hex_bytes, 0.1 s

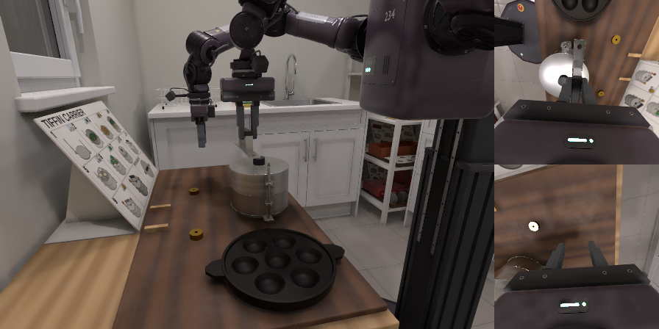R -147 200 854, 0 100 0, -9 0 100, 46. L -1 125 607, 0 100 0, -98 0 -20, 17. Base. Camera 1115, -1 31 95, 100 2 0

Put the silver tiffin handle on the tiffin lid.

80080080080080080093F7FA7D27EE800800800E7B800800800
